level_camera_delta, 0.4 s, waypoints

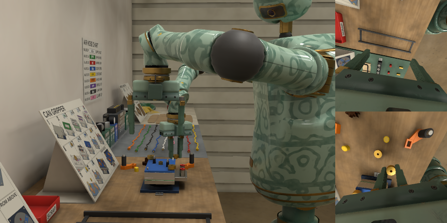R 29 315 1306, -1 100 0, 93 1 36, 22. L -28 151 891, -1 100 -1, 100 1 -5, 108. Base. Camera 384, 0 12 99, 100 0 0

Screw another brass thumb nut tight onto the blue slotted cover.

R454457393501449499478 L500500500
